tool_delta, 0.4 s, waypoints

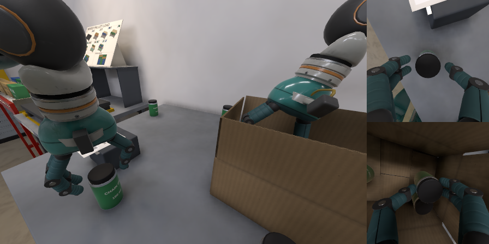R 167 171 229, -35 94 3, -88 -34 33, 42, tips 0 -30 145, 12 28 146, -12 30 146. L -165 204 187, -12 98 17, 81 0 59, 65, tips 0 42 145, 12 -40 146, -12 -41 147. Base. Head 0 26. Camera 1072, 0 44 90, 100 0 0

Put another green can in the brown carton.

R497490527500500500485t500515496i500490498m500487497 L500500499500500500501t500500500i500500500m500500500 B500500500
